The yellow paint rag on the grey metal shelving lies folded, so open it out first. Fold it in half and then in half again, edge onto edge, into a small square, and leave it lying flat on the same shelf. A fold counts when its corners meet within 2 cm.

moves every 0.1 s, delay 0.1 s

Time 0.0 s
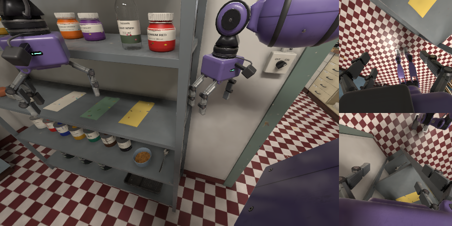C539 R539563347500600500413500452128e610497301 L431548328500600500587500549128e390499255

hold
R500503500 L500503500e498507501
R500509500e499506501 L500509500e496521506
R500515500499500500500e498510500 L500517501499500500500e494534509
R499521501e496511499 L499523501e494539509
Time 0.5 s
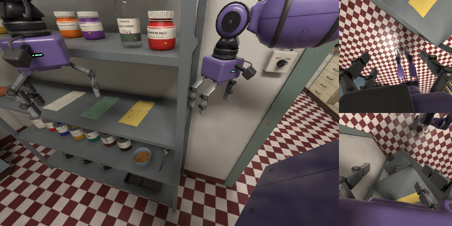C539 R540564346500600499413500452128e610496300 L431549327500600500587500549128e389505256

R500525501e496513499 L500526500e494541508
R500522500e497512498 L500522500e495535507
R500518499e497511497 L500519500e497529506
R500518500e497511497 L501518500e497528505
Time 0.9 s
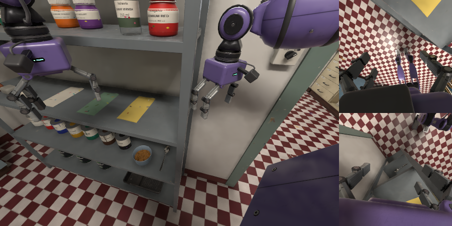C539 R541565344500600499412500452128e610492297 L433550325500600500587500549128e388511257

R500519500e497513498 L500519500e497529505
R500519500e497514498 L500519500e497528505
R500519500e497514498 L500519500e498528505
R500520500e497514498 L500519500e498528505
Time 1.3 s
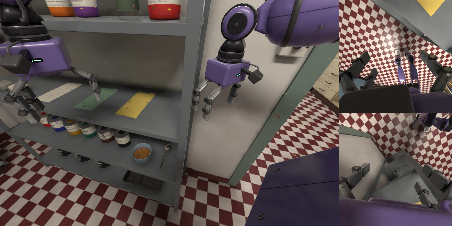C539 R542565342500600499413500452128e610489294 L434550323500600499587500549128e388515257

R500520500e498515499 L500520500e498529505
R500519500e498515499 L500519500e498528505
R500519500e498515498 L501519500e498528505
R500518500e498515497 L500518500500500500500e499529506
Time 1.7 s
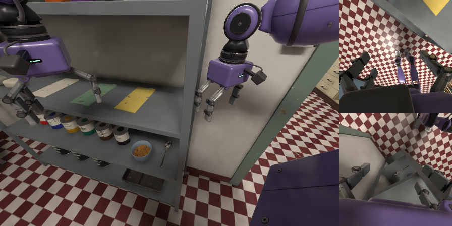C539 R543565340500600499412500452128e610487291 L435549321500600500587500549128e388518258

R500513500501500500500e499514496 L500513500e499526506
R501507500e500509497 L500506500e500518505
Le501507503
R500500500
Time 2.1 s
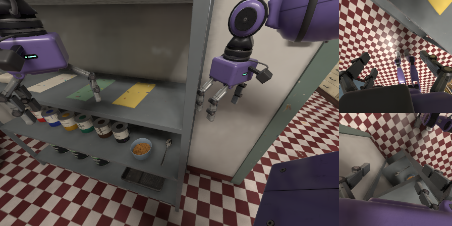C539 R544563339500600500412500452128e611485289 L435547320500600500587500549128e389521259

hold
R500501500 L500502500500500500500
hold
hold
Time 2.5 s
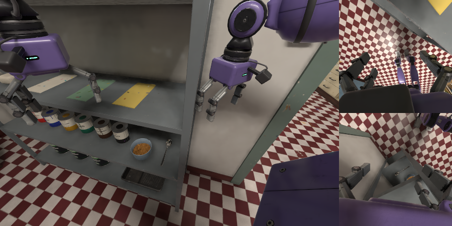C539 R544563339500600500412500452128e611486289 L435548320500600500587500549128e389521258

L500500500501498500500
L500501501501495500500
L501502501501491500500
L502503502502488499500
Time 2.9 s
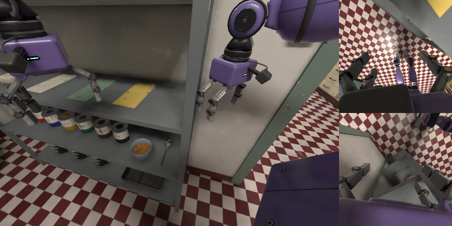C539 R544563339500600500412500452128e611486289 L436548320500600501583499555128e389521258

L501503503503485499500
L501503504504481499500
L502504504504478498500
L502505504504476497500e496498494
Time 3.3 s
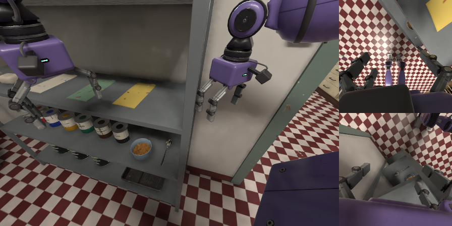C539 R544563339500600500412500452128e610486289 L437550321501600507564494576128e388522257

L502505504504474497500e496497494
L503504505505472496500e496499494
L504504505505470495500e496500494
L503504505505469494500e495499492
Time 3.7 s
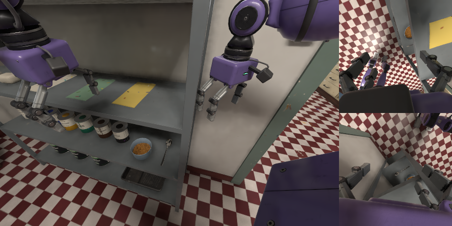C539 R544563339500600500412500452128e610485289 L438551323502599514526485596128e386520254

L504506504505468493500e495499492
L504506504505468492500e495500492
L504505504505468491500e495500492
L504504504504469490500e495501492
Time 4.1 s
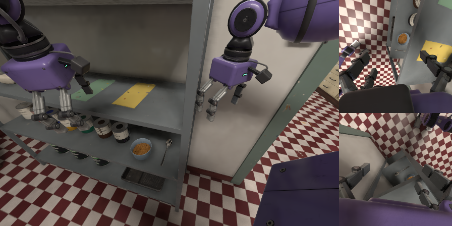C539 R544563339500600500412500452128e610486289 L440553325504597524475478594128e384520251

L504503504504470490500e496499493
L504503503504471489500e496498492
L505504502503473489500e496501493
L504503502502475490500e497501495
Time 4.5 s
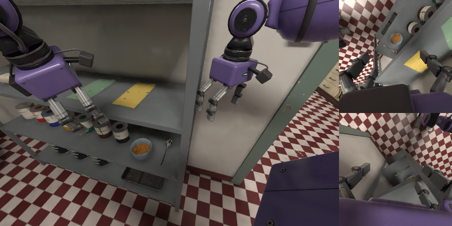C539 R544563339500600500412500452128e610486289 L442555327507595531434481572128e382520248

L504503502502477490500e497499494
L504502502502480490500e497499494
L504501501502483491500e497499494
L503502500501485493500
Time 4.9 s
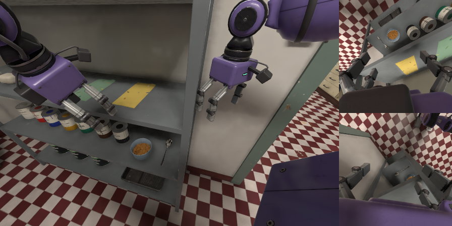C539 R544563339500600500412500452128e610485289 L443556328510592537412491547128e381520245

L502501501501488494500
L502501501500491495500
L501500500500494497500
hold
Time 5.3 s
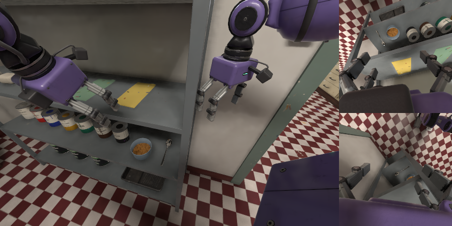C539 R544563339500600500412500452128e610485289 L444556328511592539406497533128e381520245

hold
L503502508500500500486
L505503517499500500466
L508504524
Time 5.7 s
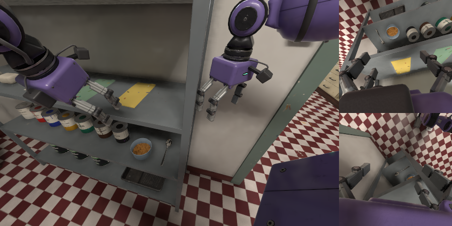C539 R544563339500600500412500452128e611485289 L445557331511592538405498533128e382521248

L509505527499500500460e514500523
L509505528499500500460e515500523
L509504529500500500460e516501523
L509505528500500501460
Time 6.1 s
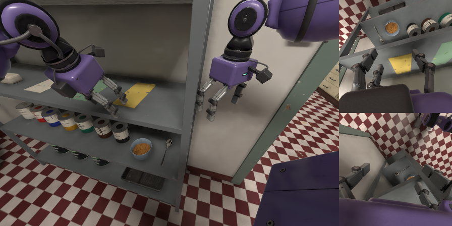C539 R544563339500600500412500452128e610486289 L449559344511592537405498533075e389521259

L509504527500500501467
L507504522
L505503516500500500500
L502501508
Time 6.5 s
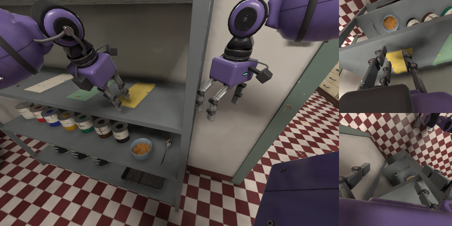C539 R544563339500600500412500452128e610485289 L452561353510593536406498533042e395522266

hold
hold
L500500500
L500501502
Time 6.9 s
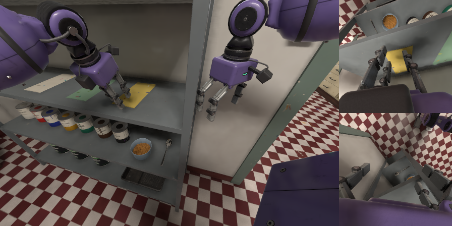C539 R544563339500600500412500452128e610485289 L453561354510593536406498533042e396522267

L502503509495500501500
L504505516490500503500
L507507521488500504500
L506508522487500504500
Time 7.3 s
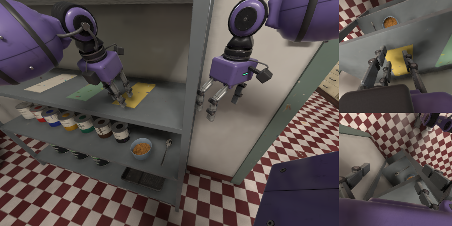C539 R544563339500600500412500452128e610485289 L454563360507597524406499533042e406521275

L505507522487500505500
L506507521488500505500
L506506519489499504500
L505505516491499504500
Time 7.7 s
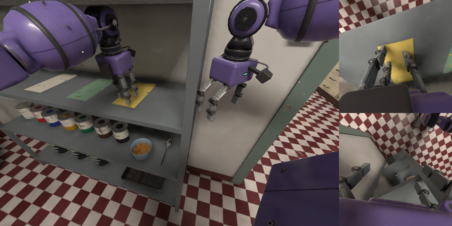C539 R544563339500600500412500452128e610485289 L456566369502600504406501533042e428519288

L502503509
hold
hold
L500500500500500500500
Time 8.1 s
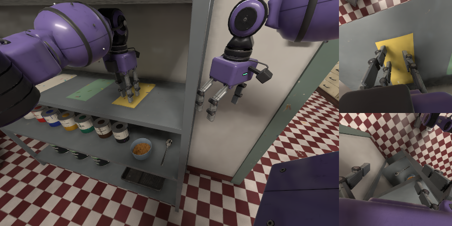C539 R544563339500600500412500452128e611485289 L457566371500600500405500533042e436518291

hold
hold
hold
L499501500
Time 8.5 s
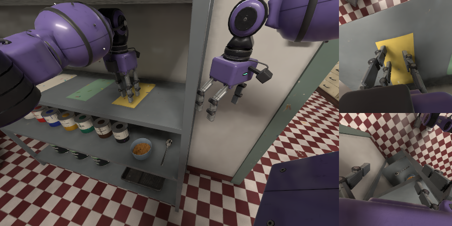C539 R544563339500600500412500452128e610485289 L457567371500600500405500533042e436518291

L499503500
L500504500
L500504500
L500503500
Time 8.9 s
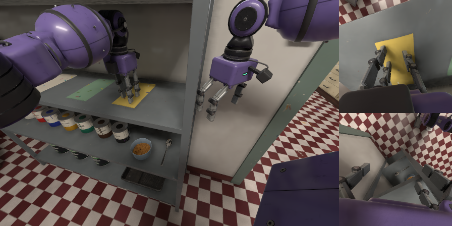C539 R544563339500600500412500452128e610485289 L457568371500600500405500533042e436519291

L500503500
L500503500
L500503500
L500503501
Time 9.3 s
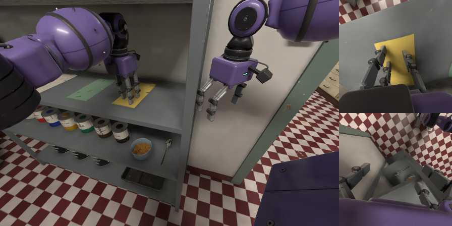C539 R544563339500600500412500452128e610485289 L457569371500600500405500533042e435520291

L500504500
L500504500
L500500500
hold
hold
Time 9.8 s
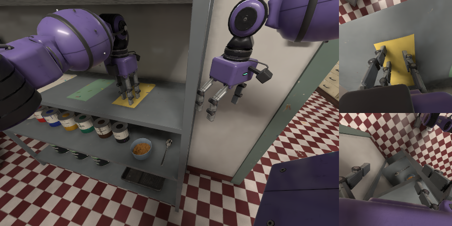C539 R544563339500600500412500452128e610485289 L457569371500600500405500533042e435520291

hold
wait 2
L500502501
L499502500
L494502493
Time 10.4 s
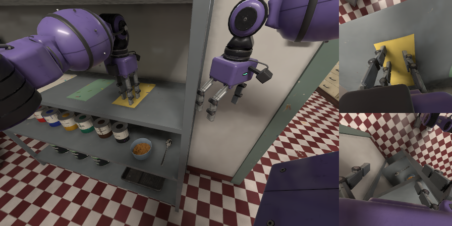C539 R544563339500600500412500452128e610486289 L457570371500600500405500533042e435520291

L488502486500498500500
L483502482500497500500
L482502481500498500500
L484502483500498500500
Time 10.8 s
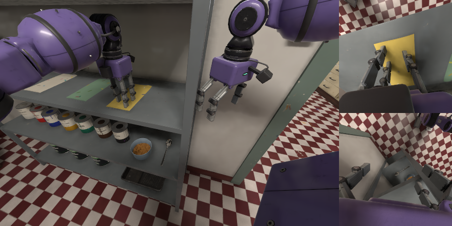C539 R544563339500600500412500452128e611485289 L451570365499600501405499530042e423520286

L486502486499498500500
L490497498
L492492512
L492493525500500500500
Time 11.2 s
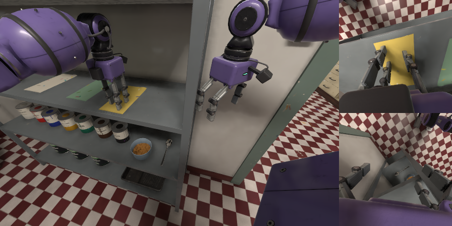C539 R544563339500600500412500452128e611485289 L446568364500600500404500528042e421520285

L490498531
L491500528
L492500522
L494500515
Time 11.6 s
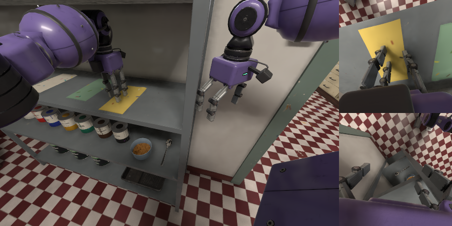C539 R544563339500600500412500452128e611485289 L442568375501600499404501528042e442518292

hold
L499500503501499501500
L498500501e494500499
hold
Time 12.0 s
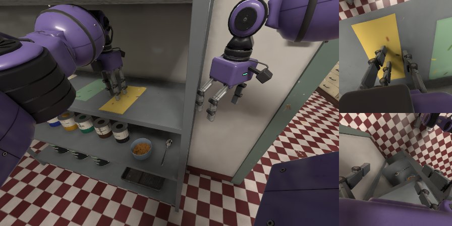C539 R544563339500600500412500452128e611485289 L442568377500600500404500527042e449518294

hold
hold
hold
L500504501e509502502
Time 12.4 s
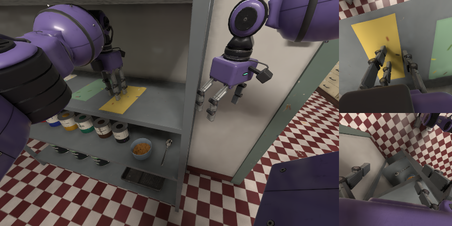C539 R544563339500600500412500452128e610485289 L442568377500600500404500527042e448518293

L500506501e516503503
L500506501e507503501
L500504501500501500494e495502500
L500503500e490502499
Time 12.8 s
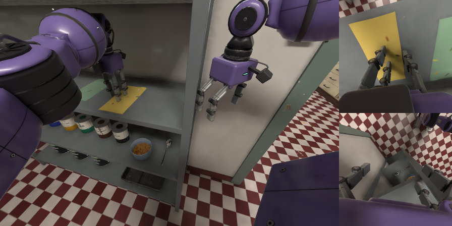C539 R544563339500600500412500452128e610485289 L442570377500600500404500528042e450519294

L502502500500500500488e490501499
L503502500
L503502500500500501484
L503501499
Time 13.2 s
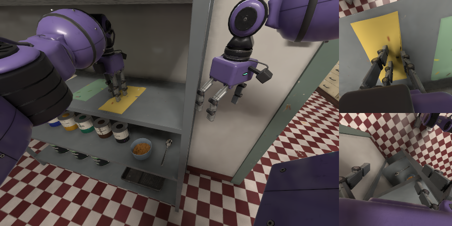C539 R544563339500600500412500452128e610486289 L443570377500600500404499528024e446519293

L503501499500500502490
L503501499501500503500
L504501499501500503494
L504501499501500504500
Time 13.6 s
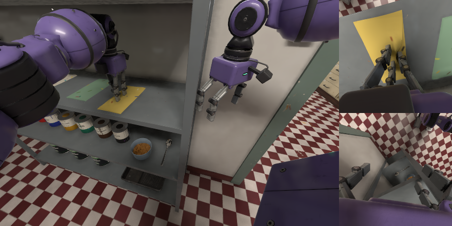C539 R544563339500600500412500452128e610485289 L444570377496600501404495528010e441519292

L504501499501500504497
L504501499501500503500
L503501499501500503495
L504501498501500504500
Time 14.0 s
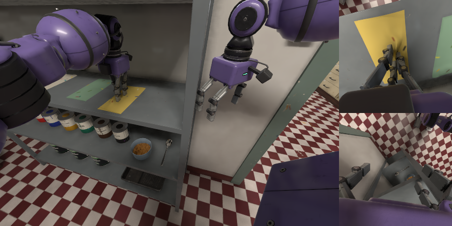C539 R544563339500600500412500452128e611485289 L446570376490599503405489528000e439519292

L505500498501500504500
L508494498501500504500
L510488498502500506500
L513488497503500510500
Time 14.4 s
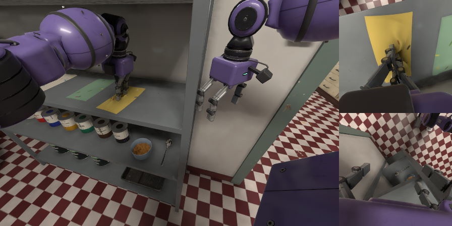C539 R544563339500600500412500452128e611485289 L449568375482598505406482528000e438517291

L513491496504500514500
L513493496505500516500
L514494496505500517500
L519495495503500514500
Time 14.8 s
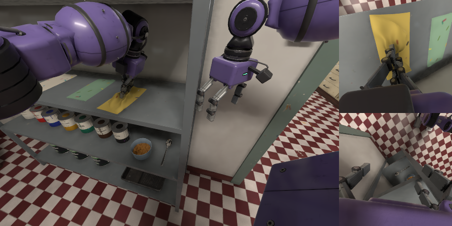C539 R544563339500600500412500452128e611486289 L455564373460591512413458525000e441513291

L524497493502500511500
L524497493503499509500
L522498493502499507500
L513499496501500504500
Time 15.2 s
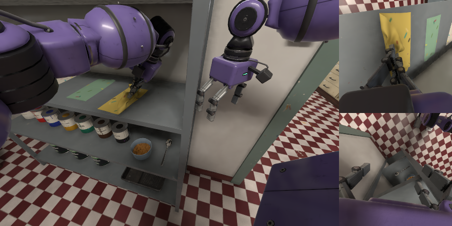C539 R544563339500600500412500452128e610486289 L465563370447584515420445523000e449512292

hold
hold
hold
hold
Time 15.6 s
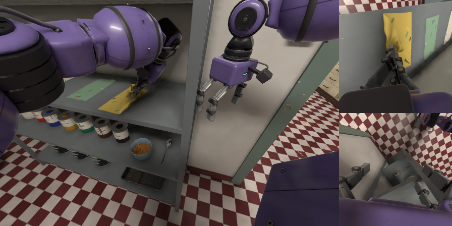C539 R544563339500600500412500452128e611485289 L466563370446583516420444523000e449512293

hold
L500500500
hold
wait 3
L511498496499500498500
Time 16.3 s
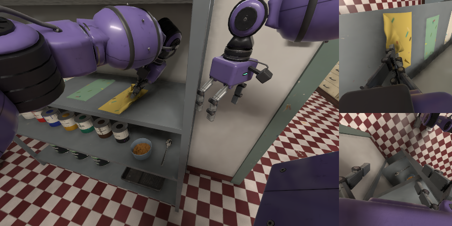C539 R544563339500600500412500452128e610485289 L466563370446583516420444523000e449512293

L522496492498500495500
L526497490498500493500
L525501490498500491500
L524507492497500488500
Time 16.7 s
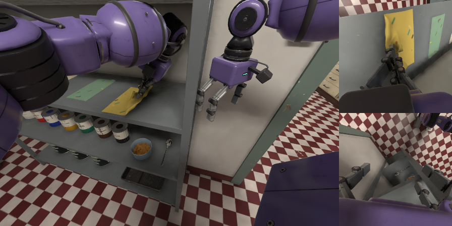C539 R544563339500600500412500452128e610486289 L475562367453587514416451524000e451511293

L522512494495500485500
L520513495495500485500
L517511495496500487500
L510506497498500492500
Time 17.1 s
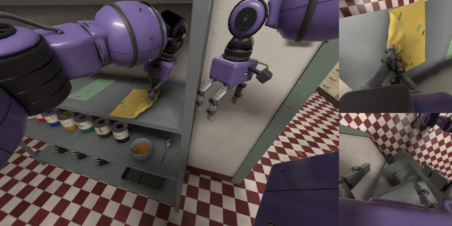C539 R544563339500600500412500452128e610485289 L485567364472596508408471527000e449515293

L503502499
hold
hold
L500500500500500500511
hold
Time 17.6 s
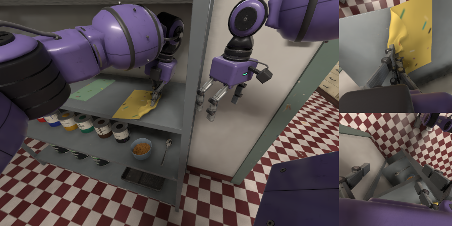C539 R544563339500600500412500452128e610485289 L486568363477597507407476527000e449516293

hold
hold
hold
hold
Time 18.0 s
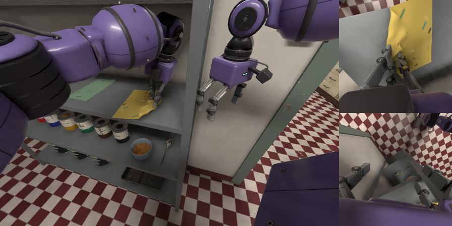C539 R544563339500600500412500452128e610485289 L486568363477597507407476527011e449516293

L500499500500500500512
hold
L500499500501500500506
L500498499503500499500
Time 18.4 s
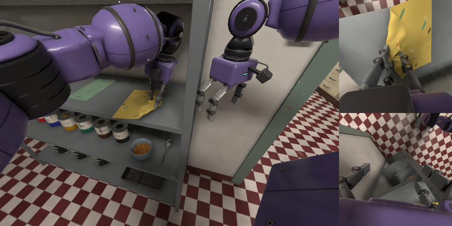C539 R544563339500600500412500452128e610485289 L486568363477597507407476527024e448516293

L499497498506501497500
L498496497510501495500e469502494
L498495495513502493500e461504491
L499494494514502492500
